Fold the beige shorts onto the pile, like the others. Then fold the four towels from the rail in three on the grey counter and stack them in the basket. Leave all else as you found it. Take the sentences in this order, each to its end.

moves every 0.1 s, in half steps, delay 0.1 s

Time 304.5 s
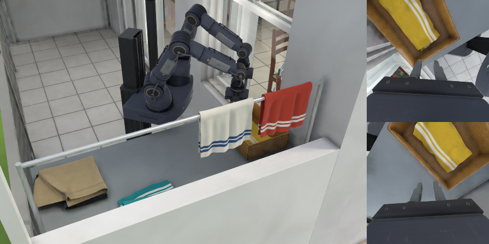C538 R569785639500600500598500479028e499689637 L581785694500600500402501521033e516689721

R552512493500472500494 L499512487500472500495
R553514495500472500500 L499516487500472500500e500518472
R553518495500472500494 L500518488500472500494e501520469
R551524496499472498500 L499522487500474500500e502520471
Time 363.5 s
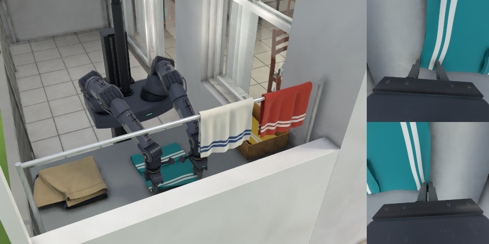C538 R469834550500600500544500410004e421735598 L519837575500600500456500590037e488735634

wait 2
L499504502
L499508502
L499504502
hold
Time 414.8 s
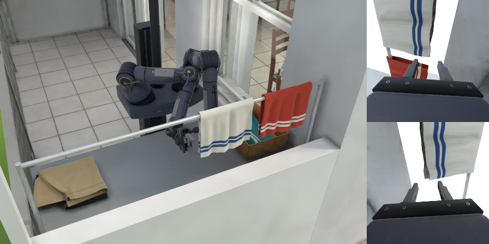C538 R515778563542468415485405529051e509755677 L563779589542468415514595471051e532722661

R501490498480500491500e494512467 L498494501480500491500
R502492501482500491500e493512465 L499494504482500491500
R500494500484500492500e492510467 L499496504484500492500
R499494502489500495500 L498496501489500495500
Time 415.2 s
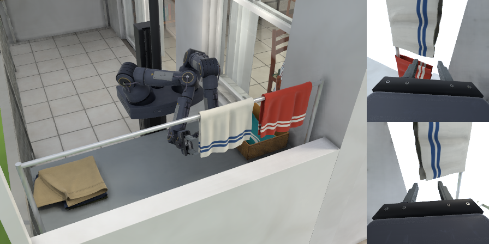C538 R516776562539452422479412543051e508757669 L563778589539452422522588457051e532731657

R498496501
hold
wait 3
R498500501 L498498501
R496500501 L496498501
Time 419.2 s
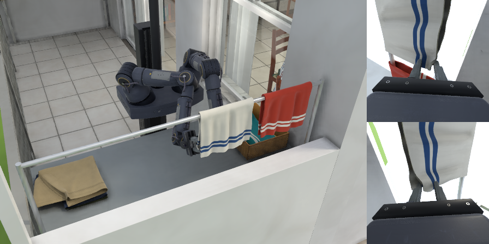C538 R521765550538450422478413545032e505753662 L570769572538450422522587455032e534731657

hold
R499498502500500500484 L499498502498500499484
hold
hold
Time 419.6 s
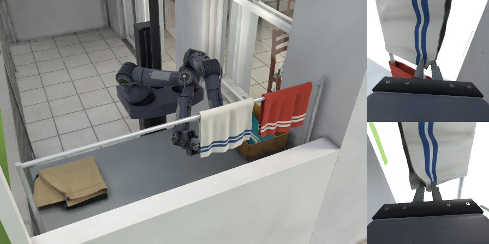C538 R521765550538450422478413545016e505753662 L570769572538450422522586455016e534731657

hold
R498498501499500498492 L498498501500500500492
R498498501499500498492 L498498501500500500492
R498498501500500500495 L498498501501500498495
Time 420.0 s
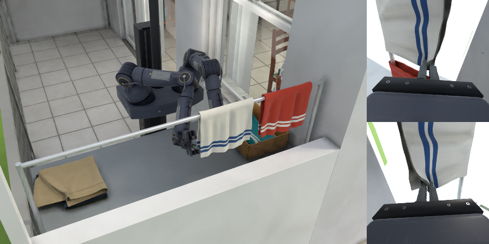C538 R521765550538449422477414545006e505753662 L570769572538450422522586455006e534732657

hold
L498498501500500500500
hold
hold
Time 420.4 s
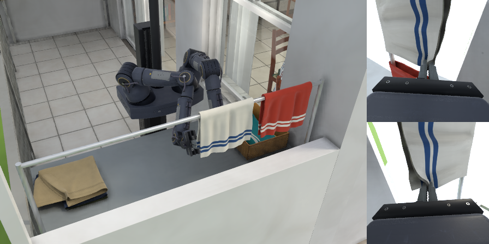C538 R521765550538450422477414545003e505753662 L570769572538450422522586455003e534732657

hold
hold
hold
hold
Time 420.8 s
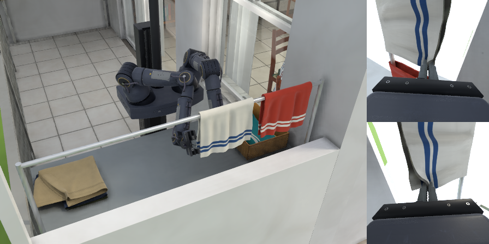C538 R521765550538450422477414545003e505753662 L570769572538450422522586455003e534732657

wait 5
Re489474479
Re477446461
Re467438450
Re462444447
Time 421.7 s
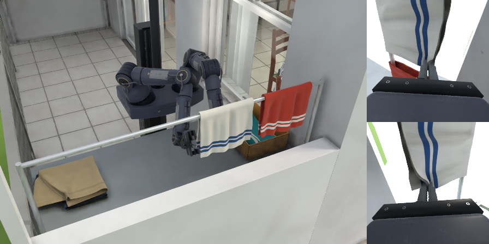C538 R521765550538450422477414545003e501743656 L570769572538450422522586455003e534732657

R499498502e458450446
Re456456447
R499498502500498500500e452462446
Re450470448
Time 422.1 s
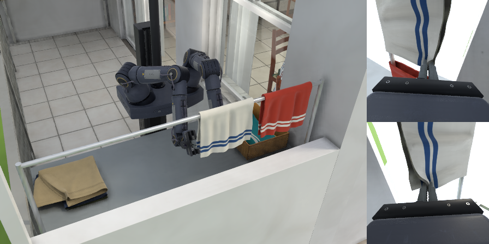C538 R521765550538450422477414545003e492733644 L570769572538450422522586455003e534732657

Re446474447
Re445480449
R497496505e451484456 L498498508
R492496514e469484477 L494496517502498501500
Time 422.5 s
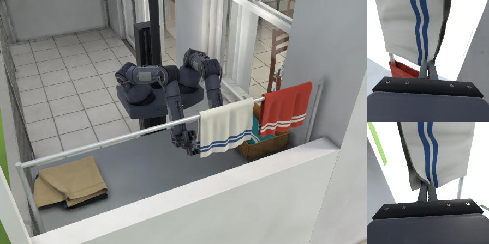C538 R521765551538450422477414545003e481728634 L570769573538450422522586455003e534731657

R488494524501498502500 L489490528
R487494528 L485488533502500501500
R486490529502500501500 L485488533502500501500
R484490529 L485486533
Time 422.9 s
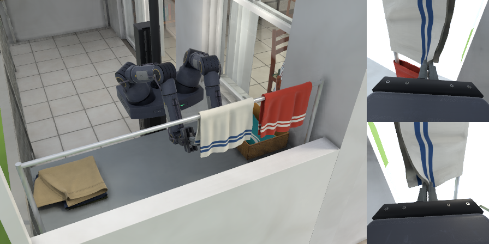C538 R518764556539451422478413543003e479723635 L567767579539452421522587457003e532726659

R484488531502500501500 L483484535502500501500
R484488531503500503500 L484482537503500503500
R483486533503500503500 L484482537
R483484533 L483480535502498501500
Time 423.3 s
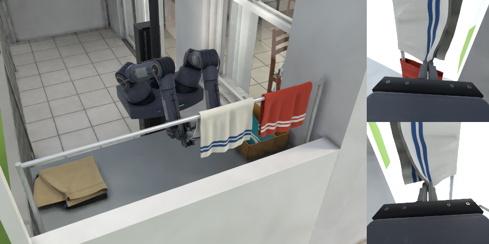C538 R515762562540454421479411542003e477717638 L564764586539454421520589458003e531719662

R483482533504500501500 L483478535504498501500
R481480532e492468523 L482476537504500501500e502464523
R483476533503500503500 L485474535504500501500e513464528
R483474533505500503500 L487470534503500503500e514460533
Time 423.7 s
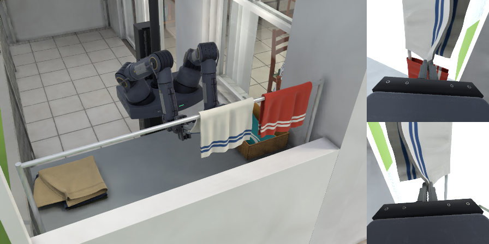C538 R511758569541456420480410539003e475710642 L560759594540456420520590461003e531711667

R483470533506500502500 L485466533505500503500e517458538
R481466532506500502500 L483462535505500503500e524454543
R483462533505500503500 L485460533506500502500e529456549
R483460533505500503500 L485458533506500502500e525456554
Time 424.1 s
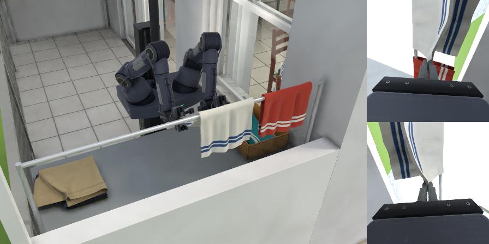C538 R508751576541461418482408535003e469700648 L557752601541461418518592465003e536701677

R483458533505500503500 L485456533505500503500e513456555
R482456530505500503500 L486454531505500503500
R481454532 L483450533
R481454534504500501500 L483452535504500501500
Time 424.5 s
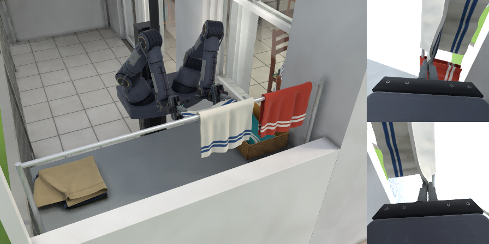C538 R504741583542464417484407532003e460690656 L554742608542464417516593468003e537692689

R483456535 L483454533
R480454536 L484454537
R481456534 L484456537
R481456534 L482456537
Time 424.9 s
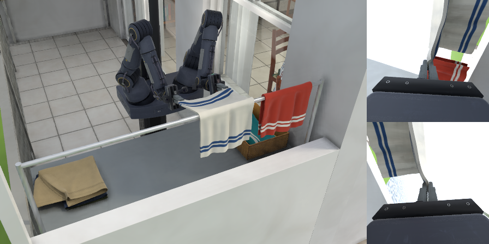C538 R500732590542466416484406531003e448683663 L550732615542465416516594469003e536684702

R482456537 L482456537
R480456536 L484458537
R480458536 L483458535
R482458537 L482456537501500502500
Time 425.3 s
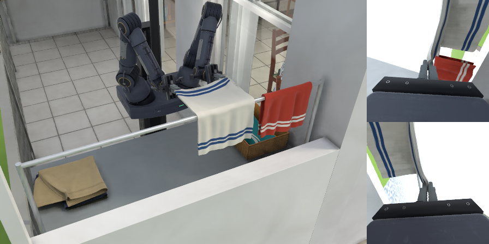C538 R496723597542466416484406531003e434678670 L547723623542465416516594469003e536680716

R482456537 L482456537
R480456536 L482460537
R481460534 L483460535
R483460535 L482460537
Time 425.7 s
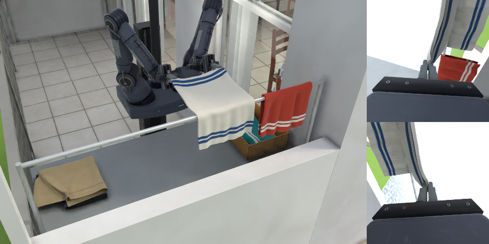C538 R492714605542466416484406530003e418677675 L543714630542466416515594470003e538678731

R482460537 L484462537
R482464537 L484464537
R480464536 L482466537
R480464536 L482466537
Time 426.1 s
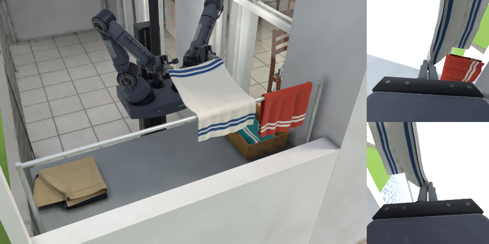C538 R488706612542466416484406530003e403680677 L539706638542466416515594470003e541680745

R481466534 L483466535
R483468535 L483468533
R483470533 L485470533
R484472531 L485472533
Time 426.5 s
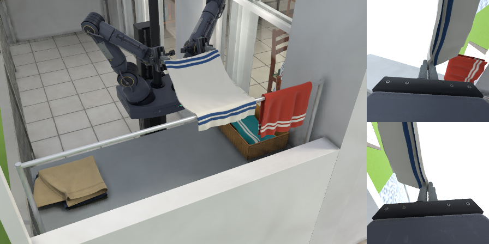C538 R485699620542466416484406530003e390684677 L536699645542466416515594470003e545683755

R486472531 L486474531
R486472531e468520488 L486474529
R484474529e471520486 L486474529
R485478527e475518492 L487476528
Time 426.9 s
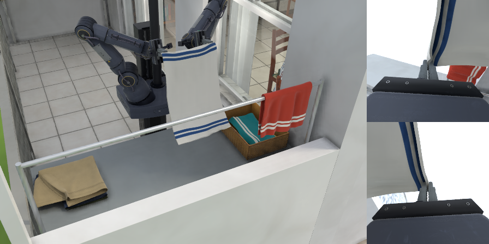C538 R481694626542466416484406530003e382689675 L533694651542466416515594470003e548686763

R487478526e479516494 L487478528
R488478524e483516494 L489480526
R490482522 L491482520
L495490511
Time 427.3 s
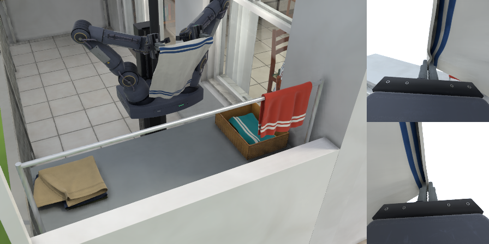C538 R479690631543466416484406530003e378692673 L530690657542466416515594470003e550689767

R497496503500502500500
hold
hold
hold
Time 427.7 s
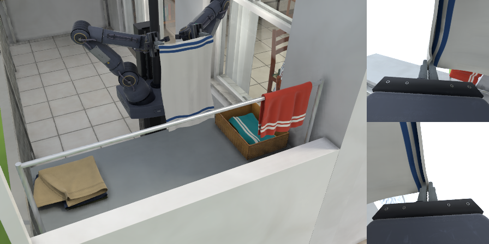C538 R478689632542466416485406530003e378692673 L530689657542466416515594469003e550690767

hold
R502500501
L502500501
hold
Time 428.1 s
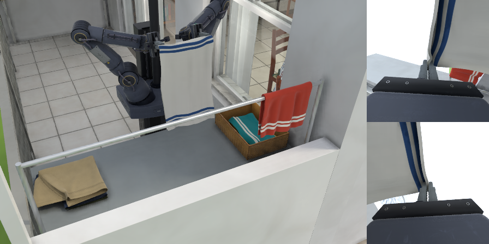C538 R479689632542466416485406530003e378692673 L530689657542466416515594470003e550690767

hold
hold
hold
hold
